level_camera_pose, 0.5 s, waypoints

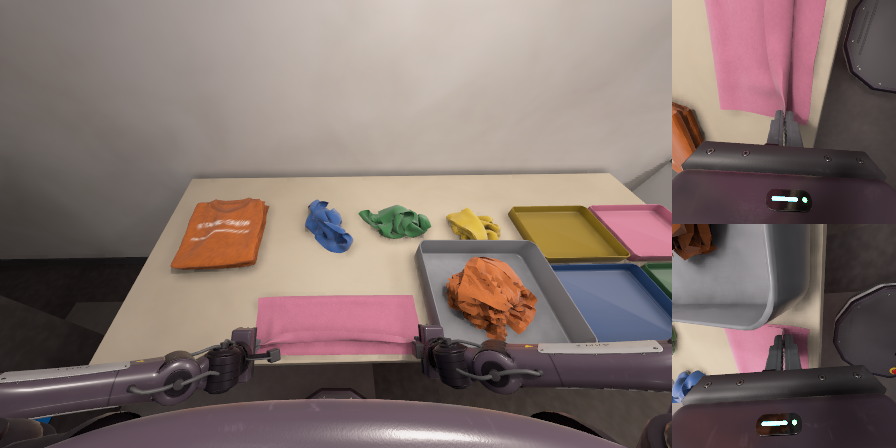R 234 732 179, 0 91 42, 0 42 -91, 2. L -224 729 170, 0 91 41, 0 41 -91, 2. Base. Head 0 50. Camera 756, 0 77 64, 100 0 0
R559683295500591542500542409002 L444682292500591541500541409002 B500500500 E500500

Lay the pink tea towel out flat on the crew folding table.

R558683295500596528500528404000 L444683293500596527500527404000
